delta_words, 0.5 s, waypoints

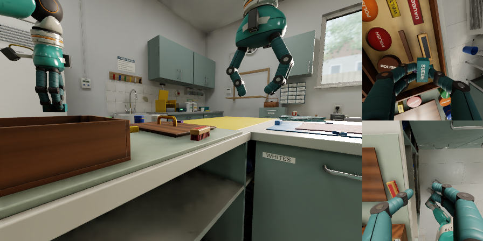R 158 -44 298, 0 100 1, 74 0 -67, 37, tips 0 -28 146, 12 26 146, -12 26 146. L -352 -14 393, -9 98 15, -44 -18 88, 20, tips 0 19 145, 12 -18 146, -12 -18 146. Base. Camera 943, 0 9 100, 100 0 0

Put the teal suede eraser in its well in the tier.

R right 0 tipaway 0 close 1t500500500i500499500m500500500 L right 19 down 15 away 52 tipaway 1 ccw 17 close 15t500492497i500506498m500507498 B500500500
